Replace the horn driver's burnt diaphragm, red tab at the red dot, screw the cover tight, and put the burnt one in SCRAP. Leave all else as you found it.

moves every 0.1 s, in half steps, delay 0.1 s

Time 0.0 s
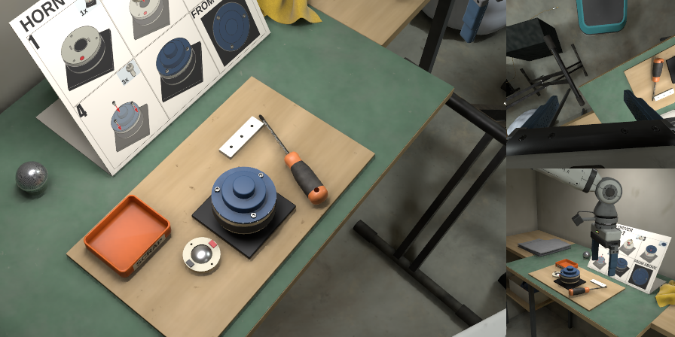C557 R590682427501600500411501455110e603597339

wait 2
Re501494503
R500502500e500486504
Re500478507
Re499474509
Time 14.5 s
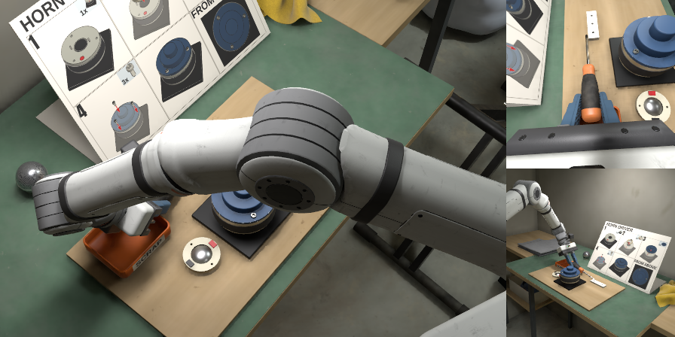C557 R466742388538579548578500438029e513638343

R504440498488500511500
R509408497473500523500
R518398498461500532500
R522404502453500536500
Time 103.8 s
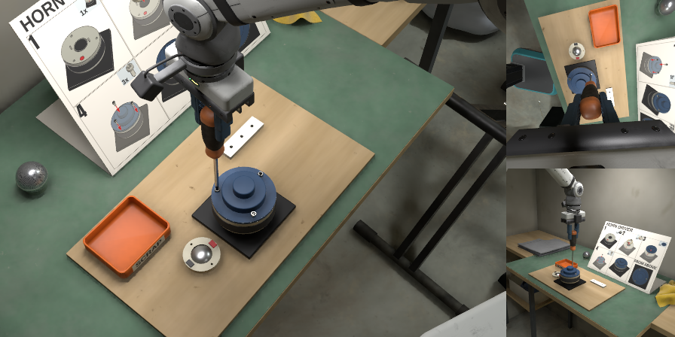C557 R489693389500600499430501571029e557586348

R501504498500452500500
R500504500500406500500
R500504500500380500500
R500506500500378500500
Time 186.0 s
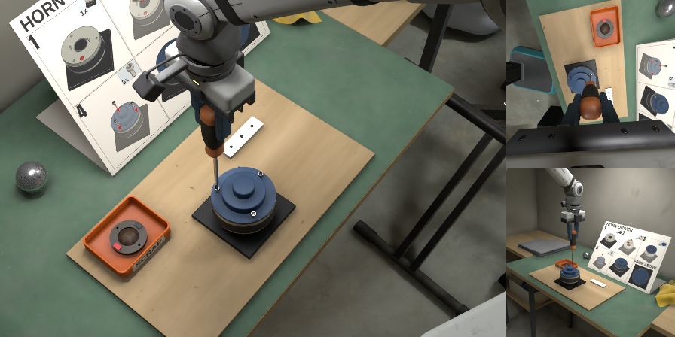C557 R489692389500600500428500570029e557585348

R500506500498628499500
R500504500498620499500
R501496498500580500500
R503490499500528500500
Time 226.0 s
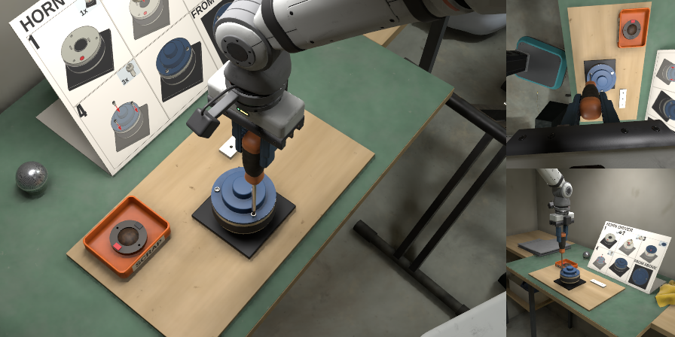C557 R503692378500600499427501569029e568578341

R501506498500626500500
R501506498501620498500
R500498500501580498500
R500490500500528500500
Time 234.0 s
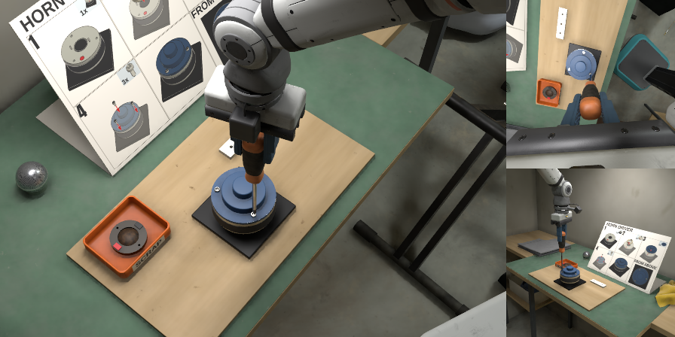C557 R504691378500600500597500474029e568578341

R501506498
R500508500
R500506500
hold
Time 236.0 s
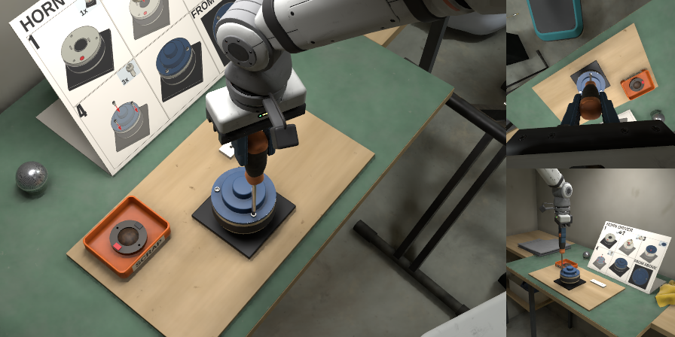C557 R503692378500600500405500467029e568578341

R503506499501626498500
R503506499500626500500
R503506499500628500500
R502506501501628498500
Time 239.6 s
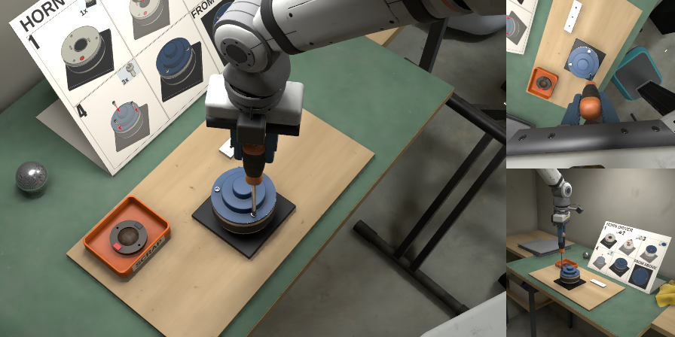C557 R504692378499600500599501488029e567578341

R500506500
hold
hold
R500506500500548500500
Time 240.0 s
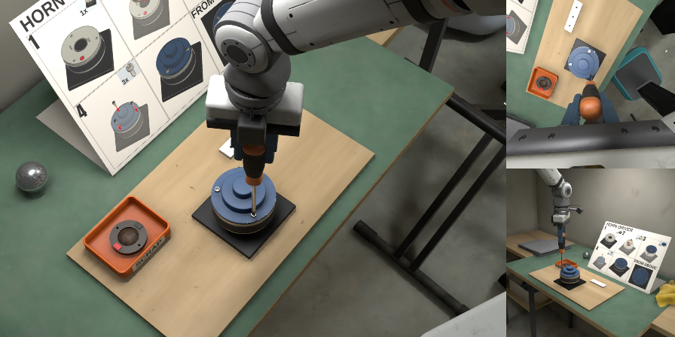C557 R504693378499600500599501488029e567578341

R500506500500598500500
R500506500500626500500
R499506502500626500500
R499506502500626500500
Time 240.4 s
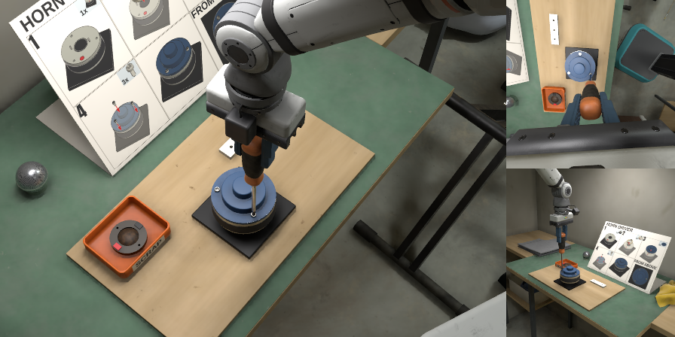C557 R505693377499600500580501440029e568578341

R499506502500628500500
R499506502500628500500
R501506503500628500500
R501506503500628500500
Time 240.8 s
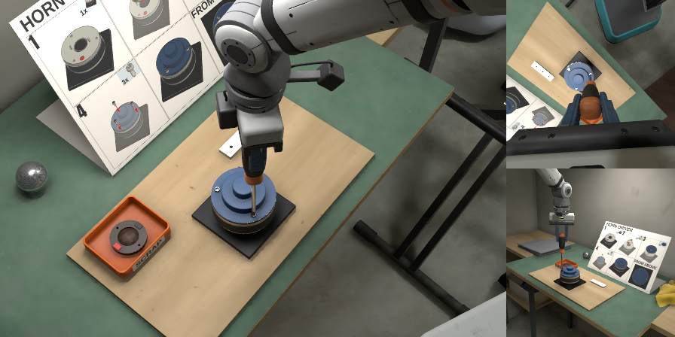C557 R504693377500600501507501400029e567578341

R501506503500628500500
R502506501500628500500
R502506501500628500500
R502506501500628500500
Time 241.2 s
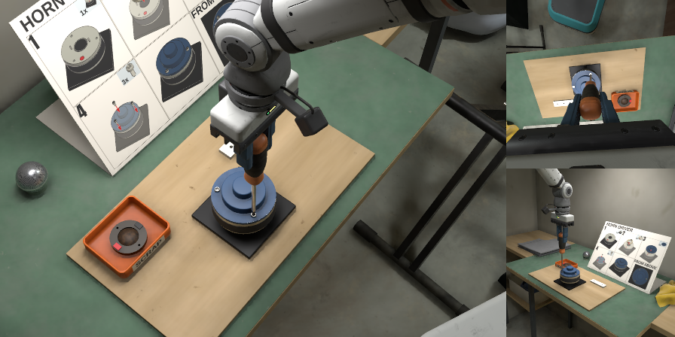C557 R503693377500600500428500430029e567578341

R502506501500628500500
R502506501501628498500
R503506499501628498500
R503506499501628498500
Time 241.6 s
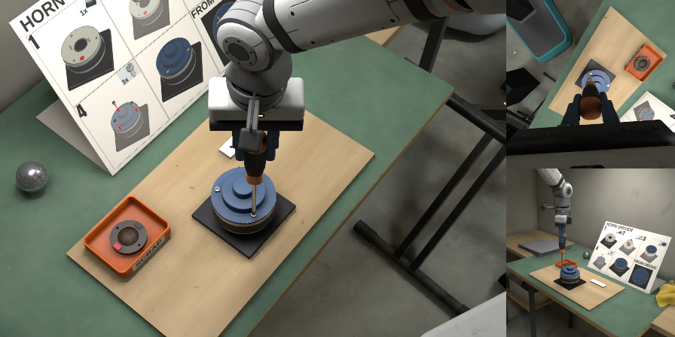C557 R503693378500600499401500510029e567578341

R503506499501628498500
R503506499501628498500
R501506498501628498500
R501506498501626498500
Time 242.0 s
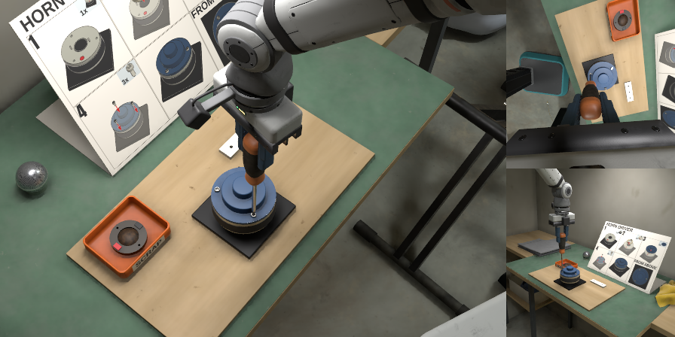C557 R503693379500600499444500583029e568578341

R501506498500620500500
R502498501500580500500
R500490500500530500500
R500488500499460497500
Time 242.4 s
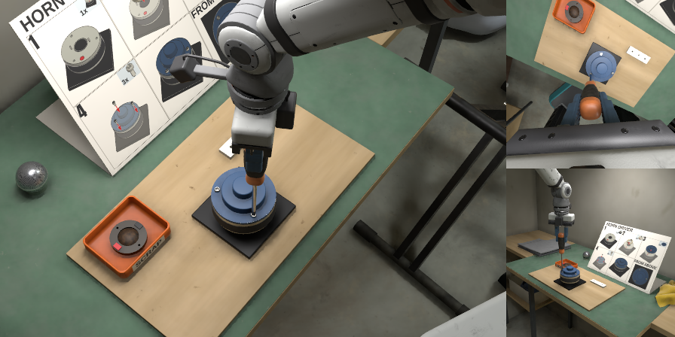C557 R504693379499600500516501599029e568578341

R500492500501406498500
R499498502500378500500
R498500503500374500500
R501498503500376500500
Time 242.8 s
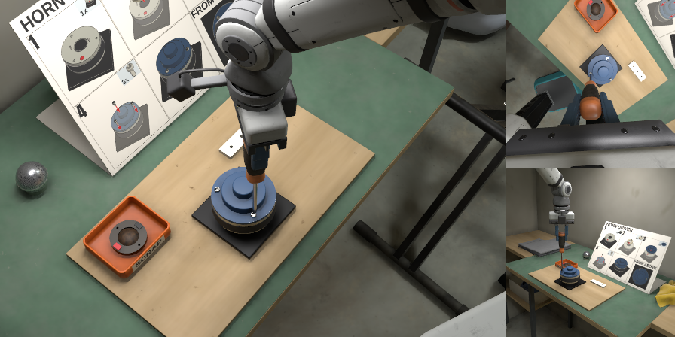C557 R503691379500600500467500594029e568578340

R501498503500376500500
R500498500500374500500
R499500502500374500500
R500500500500374500500
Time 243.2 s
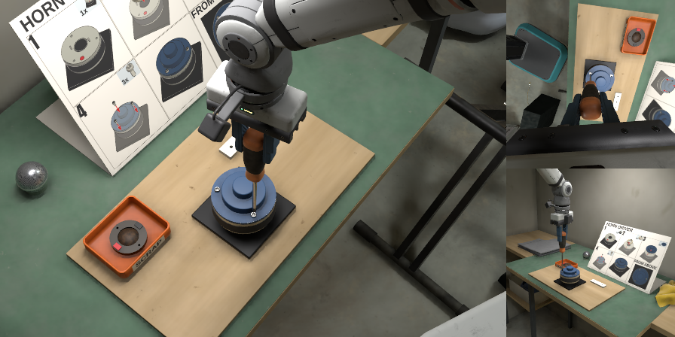C557 R503691378500600500407500536029e568578341

R500500500500374500500
R498498499500374500500
R498498499500374500500
R498498499501374498500
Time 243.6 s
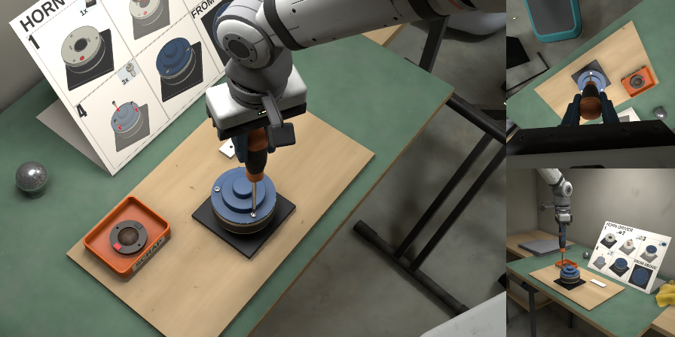C557 R503691378500600500412500452029e568578341

R498500499501374498500
R498500499500376500500
R500500500500376500500
R501500498500374500500
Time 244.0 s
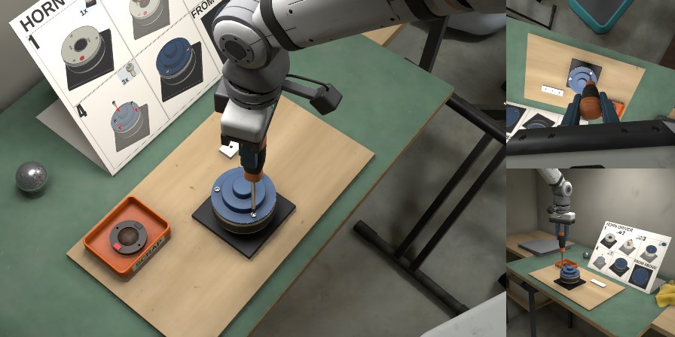C557 R503691377500600501480501402029e568578341

R501500498500374500500
R499500497500374500500
R501500498500374500500
R501502498500374500500
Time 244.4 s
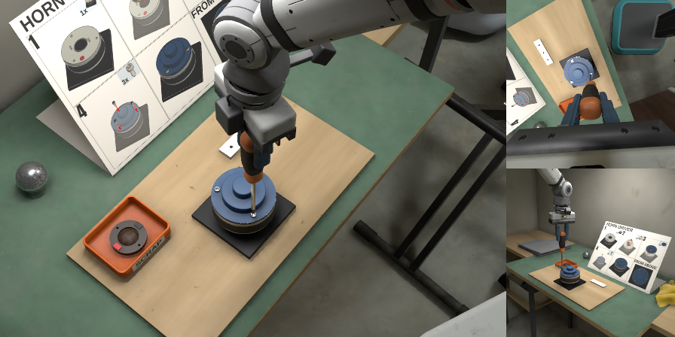C557 R504691377500600500562501422029e568578341

R501502498500382500500
R501504498500422500500
R503506499
R503508499
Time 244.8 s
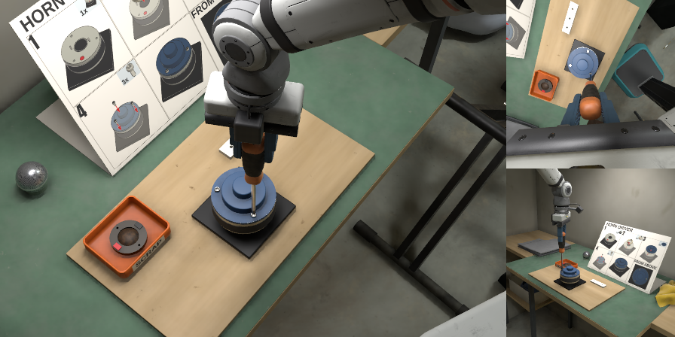C557 R504692378500600500599500486029e568578341

R500510500500500500500
hold
hold
hold
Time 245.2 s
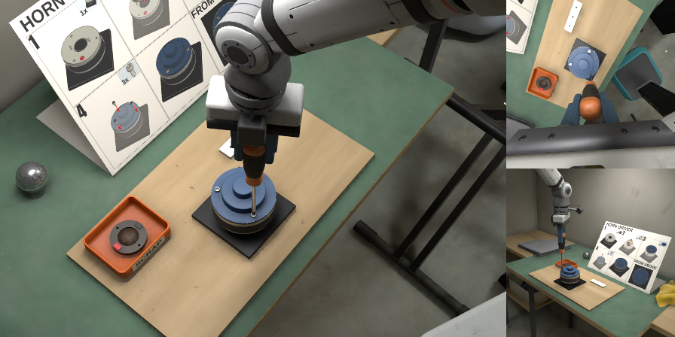C557 R504693378499600500599501488029e567578341

R500506500500548500500
R500506500500596500500
R500506500500624500500
R499506502500628500500
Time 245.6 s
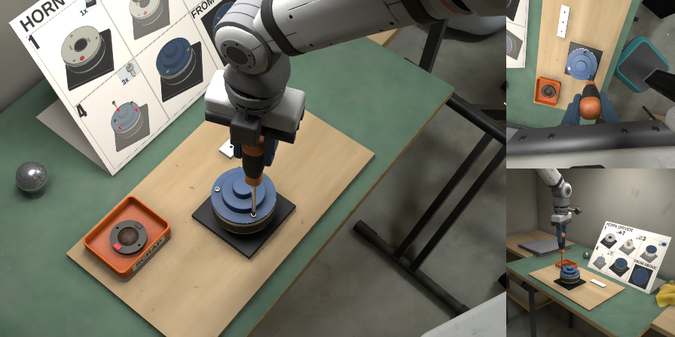C557 R504693378499600500591501459029e567578341

R499506502500628500500
R501506503500628500500
R501504503500628500500
R501504503500628500500
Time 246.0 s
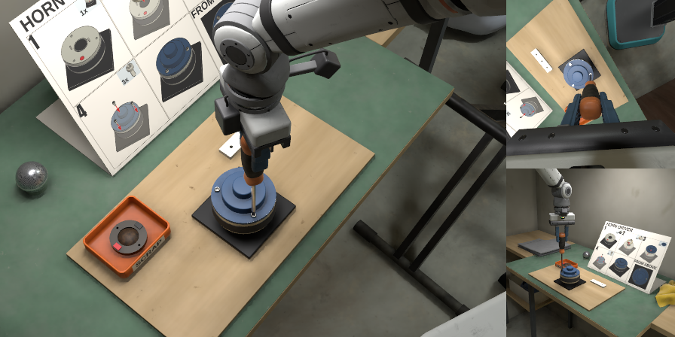C557 R504693377500600501528501404029e567578341

R501504503500628500500
R503504502500628500500
R503506502500628500500
R503506502501628498500
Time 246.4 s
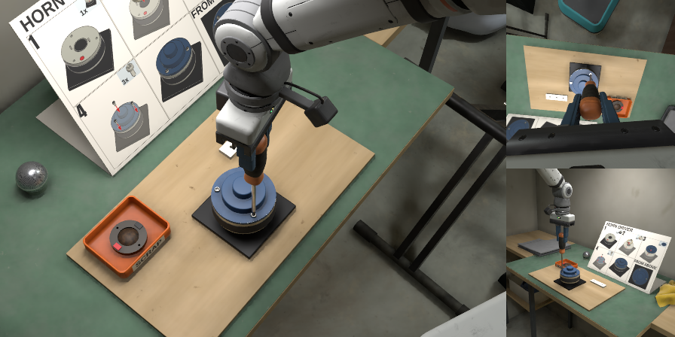C557 R503693377500600500445500417029e567578341

R502504501501626498500
R502504501501626498500
R502504501501628498500
R502504501501628498500
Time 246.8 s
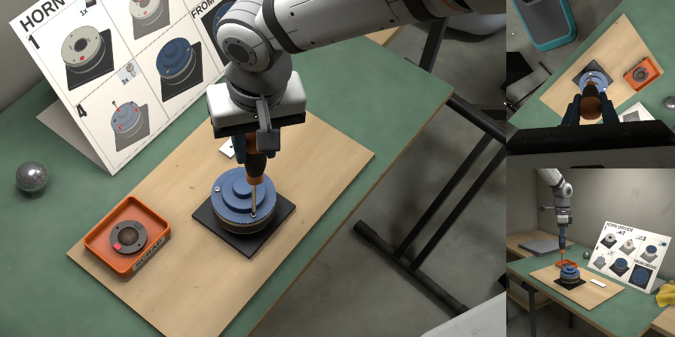C557 R503693378500600500401500488029e568578341

R503506499501628498500
R503506499501628498500
R503506499501628498500
R500506500501628498500
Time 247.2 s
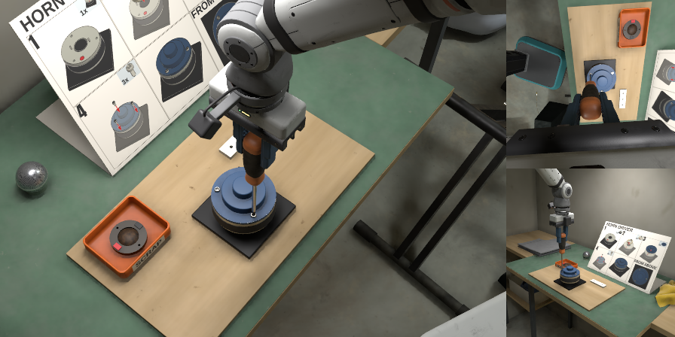C557 R503693378500600499427500568029e568578341

R500506500501628498500
R500504500501620498500
R502498501501580498500
R502490501501528498500
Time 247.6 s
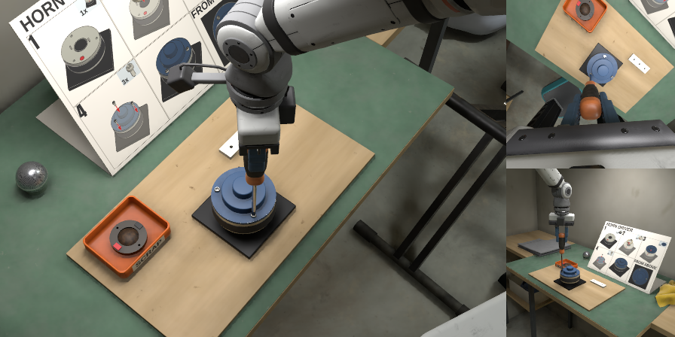C557 R504693379500600499504501600029e567578341

R502488501501460498500
R502492501500408500500
R500498500500378500500
R499500502500374500500
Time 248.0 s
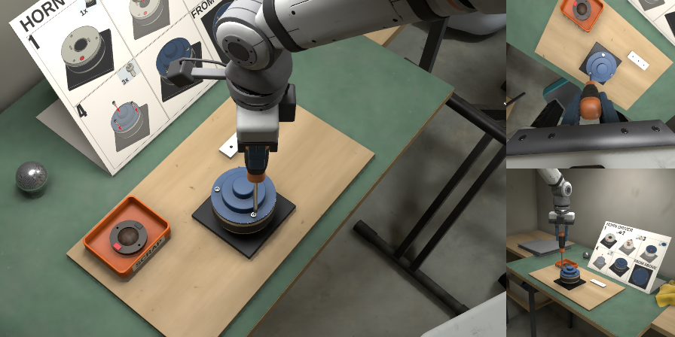C557 R504691379500600499488501599029e568578341

R500498500500374500500
R500498500500376500500
R499500502500374500500
R499500502500374500500
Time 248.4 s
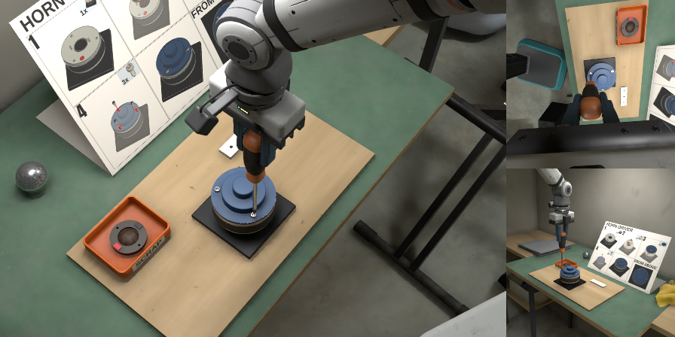C557 R503691378501600500417501555029e568578341

R499500502498374499500
R500500500500376500500
R498500499500374500500
R499498497500374500500
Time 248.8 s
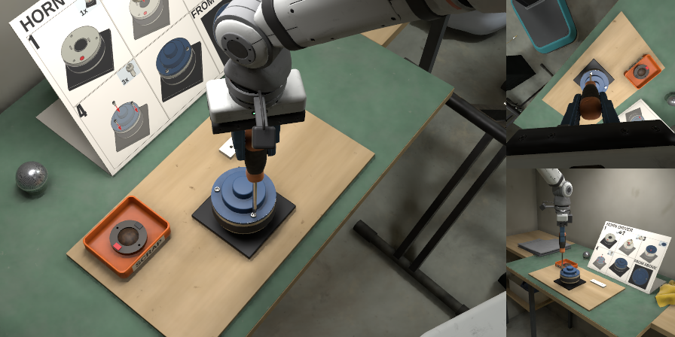C557 R503691378501600500402501482029e568578341

R498498499500374500500
R498498499500374500500
R500500500500374500500
R500500500500374500500
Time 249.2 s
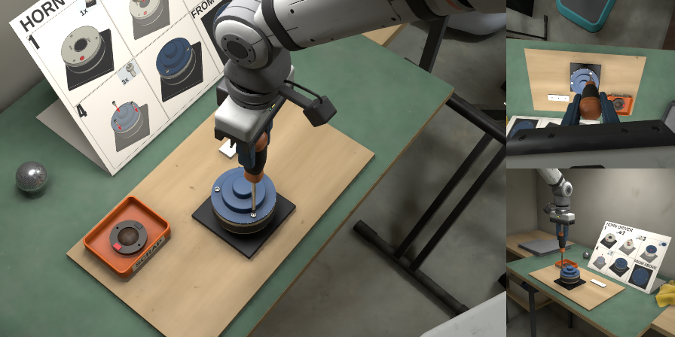C557 R503691377500600500460500408029e568578341

R500500500500376500500
R499498497500376500500
R499500497500374500500
R501500498500374500500
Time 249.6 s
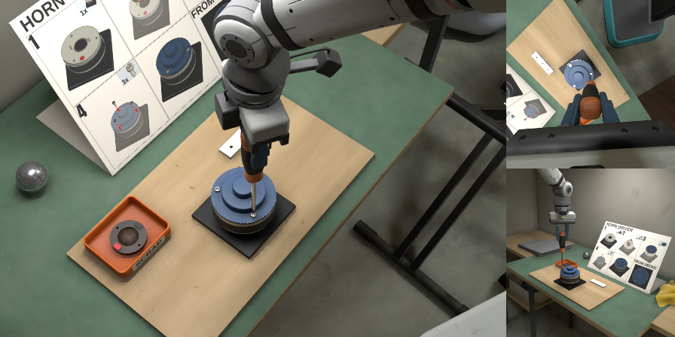C557 R504691377500600500543500410029e568578341

R501502498500374500500
R501502498502382501500
R501504498502422501500
R502504501500468500500
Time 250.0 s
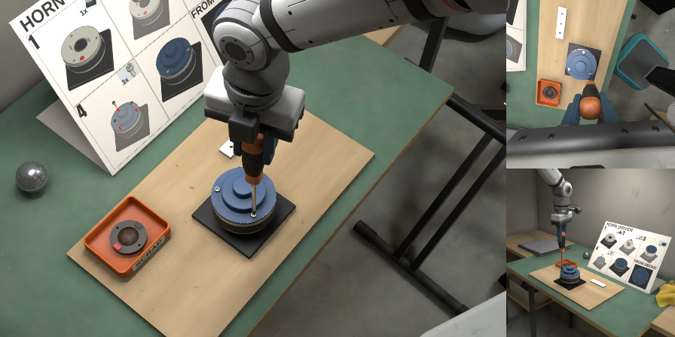C557 R504692378500600500597500474029e568578341

R502506501
R500508500500500500500
hold
hold
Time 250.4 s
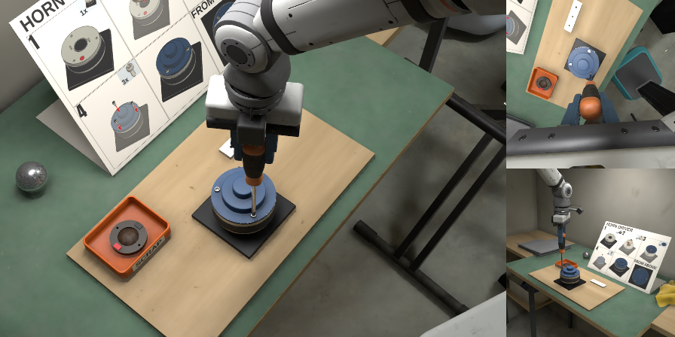C557 R504693378499600500599501488029e567578341

hold
R500504500500548500500
R500506500500596500500
R500506500500624500500
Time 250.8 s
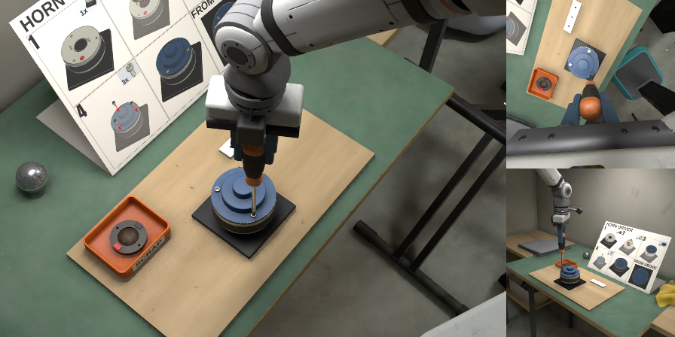C557 R504693378499600500599501487029e567578341

R499506502498626499500
R499506502498628499500
R499506502500628500500
R499506502500628500500
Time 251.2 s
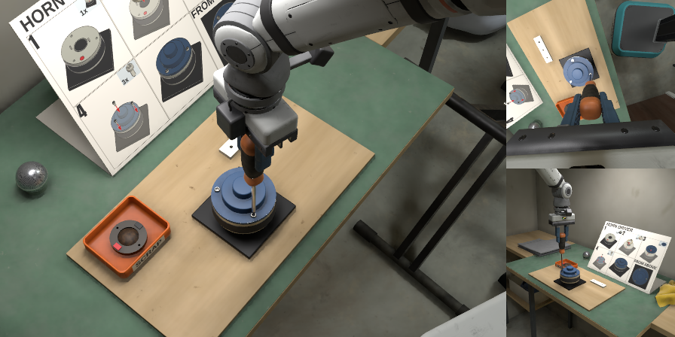C557 R504693377500600500548500412029e567578341

R501506503500628500500
R501506503500628500500
R502506501500628500500
R502506501500628500500
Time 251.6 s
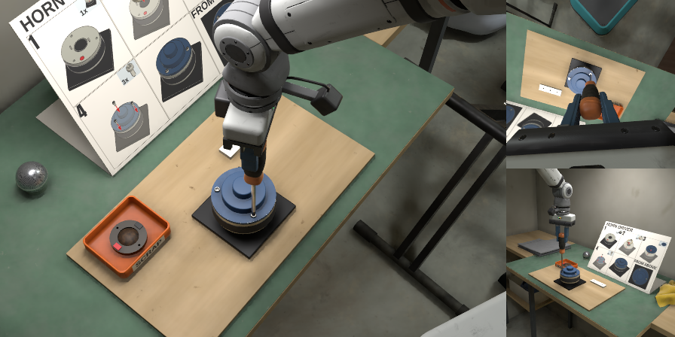C557 R503693377500600500464500407029e567578341

R502506501500628500500
R502506501500628500500
R503506499500626500500
R503506499501626498500
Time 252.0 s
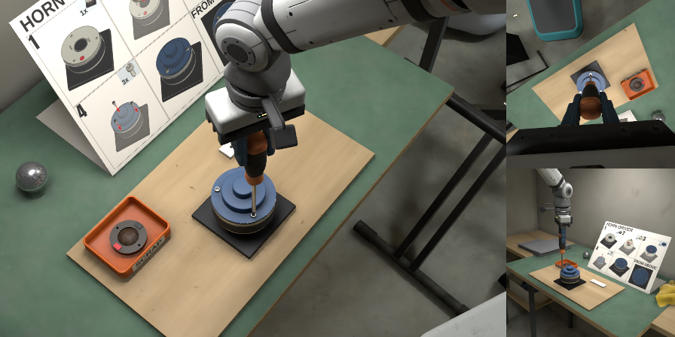C557 R503693378500600500405500468029e567578341

R503506499501628498500
R503506499501628498500
R503506499500628500500
R503506499500628500500
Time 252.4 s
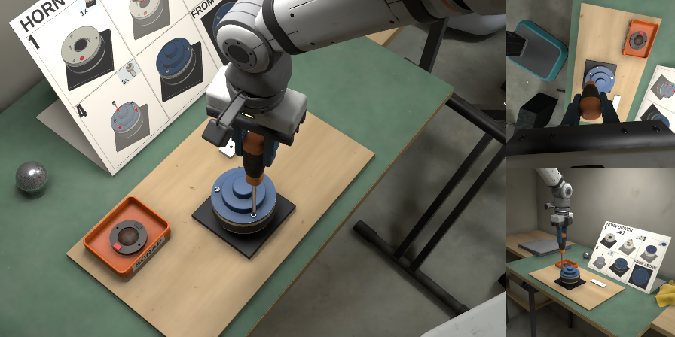C557 R503693378500600499414500551029e567578341

R500506500501628498500
R500506500499628497500
R501504498501620498500
R503498499500580500500
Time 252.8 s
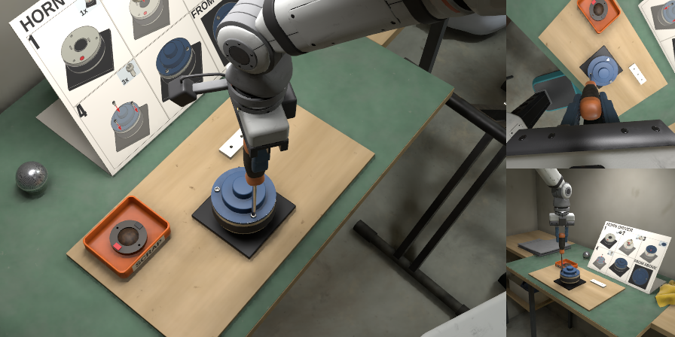C557 R503693379500600499484501599029e567578341

R503490499501528498500
R502488501501460498500
R500492500501406498500
R500498500500378500500
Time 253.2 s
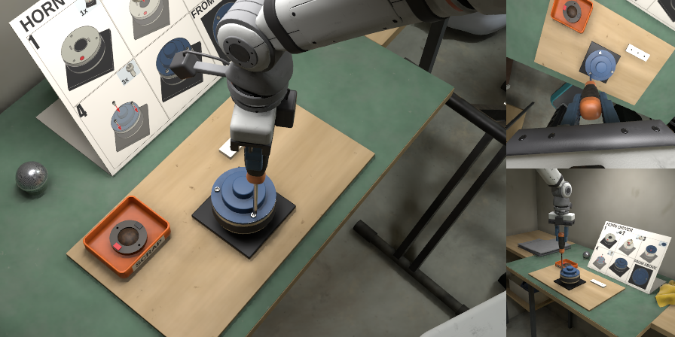C557 R504692379500600499515501599029e568578340

R499498502500374500500
R501498503500376500500
R499498502500376500500
R499500502498374499500
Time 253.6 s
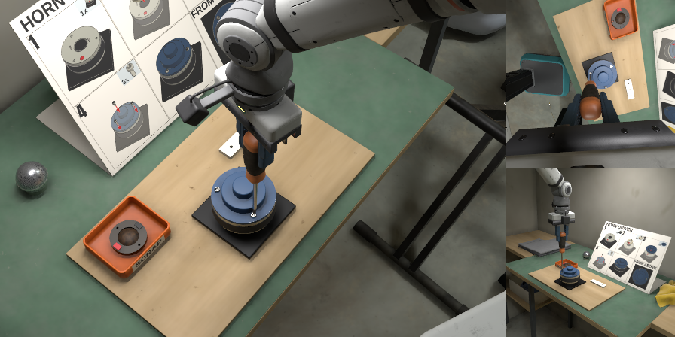C557 R503691379500600500430500572029e568578340

R497500501498374499500
R497500501500374500500
R498500499500374500500
R500500500500374500500
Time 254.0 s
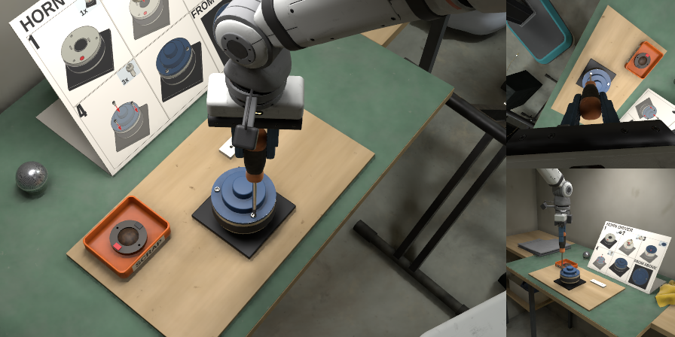C557 R503691378501600500400501493029e568578341

R500500500500376500500
R500500500500376500500
R501500498500374500500
R499500497500374500500
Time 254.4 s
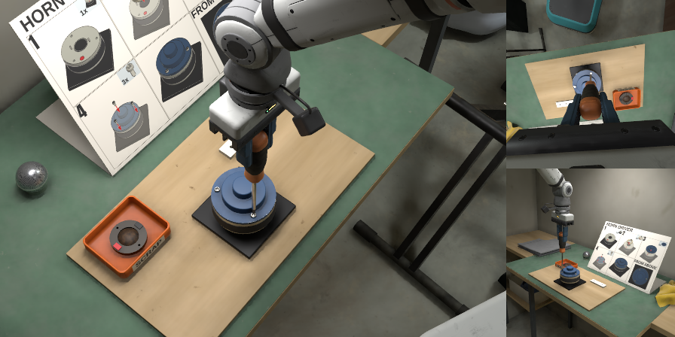C557 R503692377500600500440500420029e568578341

R499500497500374500500
R499498497500374500500
R501498498500374500500
R501500498500374500500
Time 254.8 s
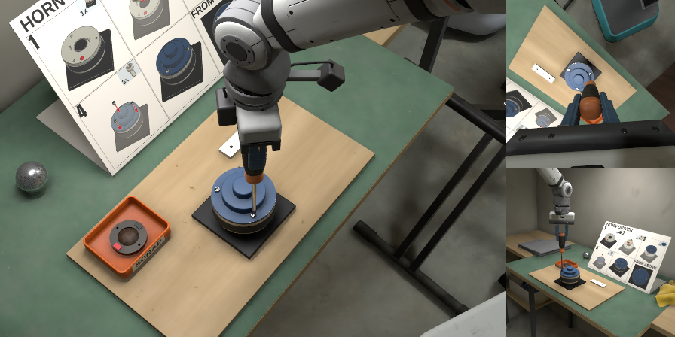C557 R504692377500600500523500403029e568578341

R501502498500374500500
R501502498500374500500
R500502500500382500500
R500504500502422501500
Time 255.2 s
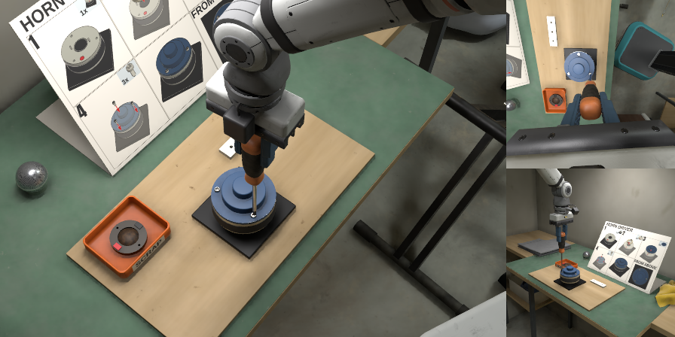C557 R505692377500600500589500455029e568578341

R500504500
R501506498500494500500
R501508498
hold
